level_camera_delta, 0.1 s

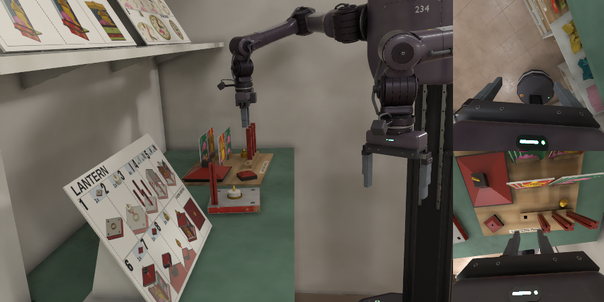R 53 301 1595, 0 100 0, 22 0 98, 36. L 335 320 861, 0 100 0, -68 0 73, 110. Base. Camera 479, -2 25 97, 100 7 0

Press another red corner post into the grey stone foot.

R506501530500501500500 L500499500500500500500 B500500500
